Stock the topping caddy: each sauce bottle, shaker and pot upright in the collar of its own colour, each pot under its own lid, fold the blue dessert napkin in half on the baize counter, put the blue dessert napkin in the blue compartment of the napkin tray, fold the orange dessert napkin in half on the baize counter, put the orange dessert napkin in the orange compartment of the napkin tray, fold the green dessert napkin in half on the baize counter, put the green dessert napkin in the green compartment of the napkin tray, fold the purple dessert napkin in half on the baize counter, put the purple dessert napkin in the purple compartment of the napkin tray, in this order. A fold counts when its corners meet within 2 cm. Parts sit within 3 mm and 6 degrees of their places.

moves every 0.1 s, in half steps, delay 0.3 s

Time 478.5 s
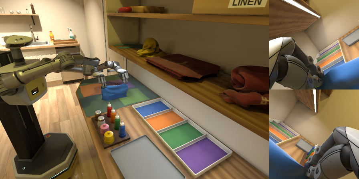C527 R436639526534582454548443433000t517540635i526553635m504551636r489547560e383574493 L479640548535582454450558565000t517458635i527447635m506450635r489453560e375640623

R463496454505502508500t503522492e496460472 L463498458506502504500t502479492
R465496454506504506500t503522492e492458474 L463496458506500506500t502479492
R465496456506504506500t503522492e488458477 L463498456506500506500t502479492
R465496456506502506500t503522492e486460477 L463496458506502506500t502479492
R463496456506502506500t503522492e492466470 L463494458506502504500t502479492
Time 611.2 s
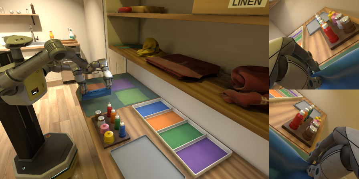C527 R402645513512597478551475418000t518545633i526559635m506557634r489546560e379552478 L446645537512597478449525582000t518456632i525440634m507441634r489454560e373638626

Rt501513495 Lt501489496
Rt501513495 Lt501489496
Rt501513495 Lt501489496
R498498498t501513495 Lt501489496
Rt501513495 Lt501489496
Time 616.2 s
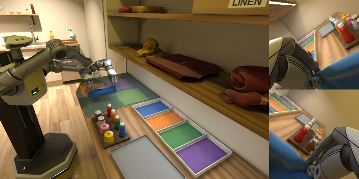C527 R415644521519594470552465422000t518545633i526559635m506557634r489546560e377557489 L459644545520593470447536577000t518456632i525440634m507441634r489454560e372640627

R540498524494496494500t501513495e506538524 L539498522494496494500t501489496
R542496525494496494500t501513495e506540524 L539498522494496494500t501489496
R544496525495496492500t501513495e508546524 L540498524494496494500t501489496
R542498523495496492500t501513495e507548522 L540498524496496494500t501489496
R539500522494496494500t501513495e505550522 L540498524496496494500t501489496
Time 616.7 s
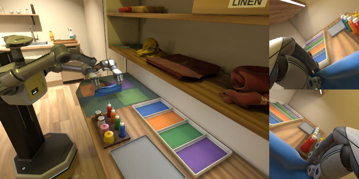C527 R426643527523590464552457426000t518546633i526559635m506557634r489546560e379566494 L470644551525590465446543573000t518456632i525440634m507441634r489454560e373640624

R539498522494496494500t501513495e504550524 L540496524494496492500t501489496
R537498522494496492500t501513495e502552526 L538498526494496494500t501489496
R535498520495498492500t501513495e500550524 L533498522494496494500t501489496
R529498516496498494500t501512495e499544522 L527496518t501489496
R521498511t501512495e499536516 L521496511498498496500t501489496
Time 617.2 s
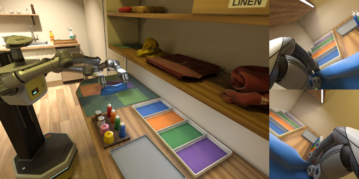C527 R438643534527587460552451430000t518546633i526559635m506557634r489546560e380578500 L481644558530587461446550568000t518456632i525440634m507441634r489454560e376640621

R512498505498496496500t501513495e499526512 L514496507t501489496
R504500502t501513495e499518508 L506498502500498498500t501489496
Rt501513495 Lt501489496
Rt501512495 Lt501489496
Rt501512495 Lt501489496
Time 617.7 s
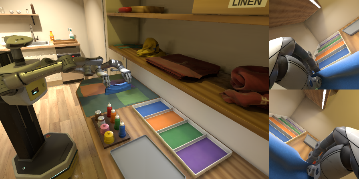C527 R444643537531585457551447432000t518546633i526559635m506556634r489546560e380585503 L488644562533585458447553566000t518456632i525440634m507441634r489454560e378640619

Rt501513495 Lt501489496
Rt501513495 Lt501489496
Rt501513495 L498498498t501489496
Rt501513495 Lt501489496
Rt501513495 Lt501489496
Rt501513495 Lt501489496 B505497500
Rt501513495 Lt501489496 B512493500
Rt501513495 Lt501489496 B521488501
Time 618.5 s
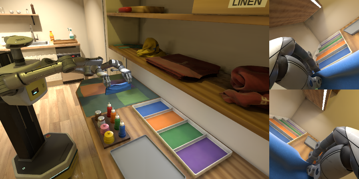C527 R444643538531585457551447432000t518546633i526559635m506556634r489546560e380585503 L488644562534585459447553566000t518456632i525440634m507441634r489454560e378640619

Rt501513495 Lt501489496 B528483501
Rt501513495 Lt501489496 B535479501
Rt501513495 Lt501489496 B541476500
Rt501513495 Lt501489496i499507498 B547473500
R498498498t501513495 Lt501489496 B550470501
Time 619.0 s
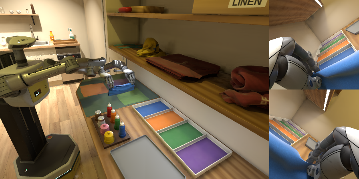C527 R456643531531585457551447432000t518546633i526559635m506556634r489546560e392585496 L499644555534585459446553566000t518456632i525440634m507441634r489454560e390640612

Rt501513495 Lt501488496 B552469501
Rt501513495 Lt501488496m500505498 B553469501
Rt501513495 Lt501488496 B553469501
Rt501513495 Lt501488496 B551470501
Rt501513495 Lt501488496m499506498 B548472501
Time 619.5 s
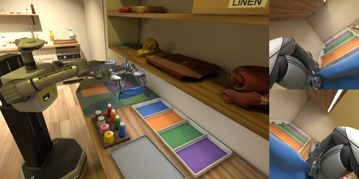C527 R482643515532585457551447432000t518546633i526559635m506556634r489546560e418585480 L525644539534585459446553565000t518456633i525440635m507441634r489454560e415640597

Rt501513495 Lt501488495 B543475500
Rt501513495 Lt501487495i498508497 B537478500
Rt501513495 Lt501487495 B531482500
Rt501513495 Lt501487495m500506497 B524486501
Rt501513495 Lt501487495 B515491501
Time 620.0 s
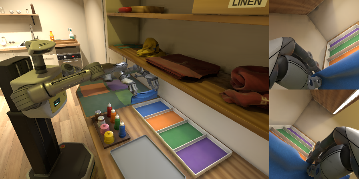C527 R506643501532585458552447433000t518546633i526559635m506556634r489546560e441585466 L549644526534585459446553565000t518456633i525440635m506441634r489454560e438640583

Rt501513495 Lt501487495 B507496500
Rt501513495 Lt501487495
Rt501513495 Lt501487495
Rt501513495 Lt501487495
Rt501513495 Lt501487495
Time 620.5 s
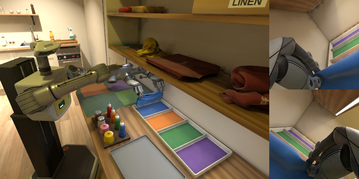C527 R512643498532585458552447433000t518546633i526559635m506556634r489546560e448584462 L556644522534585459446553565000t518456633i525440635m507441634r489454560e445640579

Rt501513495 Lt501487495
Rt501513495 Lt501487495
Rt501513495 Lt501487495
Rt501513495 Lt501487495
Rt501513495 Lt501487495
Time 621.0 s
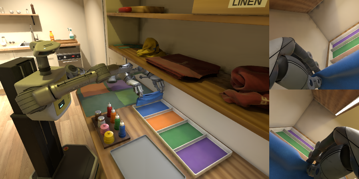C527 R512643497532585458552447433000t518546633i526559635m506556634r489546560e448585462 L556644522534585459446553565000t518456633i525440635m507441634r489454560e445640578

Rt501513495 Lt501487495
Rt501513495 Lt501487495
R498500498t501513495 L498498498t501487495
R498504496504500502500t501513495 L498502498504498502500t501487495
R498508496506500506500t501513495e509516491 L498508498506496506500t501487495
R498512496510500507500t501513495e515520487 L498512498509494509500t501487495
R498516496510502507500t501513495e513522487 L498516498511494511500t501487495
R500520496512502507500t501513495 L500518498513494511500t501487495
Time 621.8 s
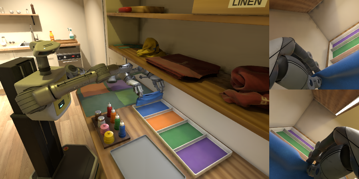C527 R512644498531586459552449432000t518546633i526559635m506556634r489546560e449585461 L556645522533586461445551566000t518456633i525440635m507441634r489454560e445639578

R500520496513502509500t501513495 L500518496515494511500t501487495
R500522496515500509500t501512495 L500520494515494511500t501487495e513482491
R500520494515500509500t501512495 L501518492513494511500t501487495e515478491
R501520492513500509500t501513495 L503516492513496511500t501487495
R503518490513500509500t501513495 L505518488513498511500t501487495
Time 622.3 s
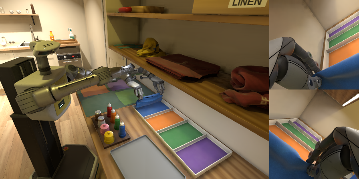C527 R512649498523592468555460426000t518546633i526559635m506556634r489546560e453588457 L556650522526592471437538567000t518456633i525440635m507441634r489454560e447636577

R503518488515500509500t501513495 L505516486511500509500t501487495
R505516484515500509500t501513495e514504475 L505516486511500509500t501487495
R505516484515500509500t501513495e513504477 L505514486513500511500t501487495
R505516484513500509500t501513495 L505514486513500509500t501487495
R505518484511500509500t501512495 L505514484510500507500t501487495
